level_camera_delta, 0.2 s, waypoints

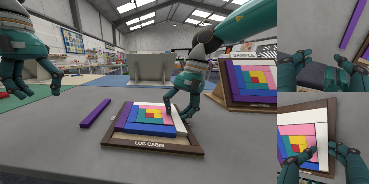R 136 179 287, -22 98 2, 97 22 -11, 29, tips 0 -25 145, 12 22 146, -12 22 146. L -280 86 248, 0 100 0, 99 0 15, 57, tips 0 38 145, 12 -36 147, -12 -37 147. Base. Camera 217, 0 33 94, 100 0 0

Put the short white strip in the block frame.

R499499500500500498505t500498500i500504500m500504500 L500500500500499500499t500500500i500500500m500500500 B500500500
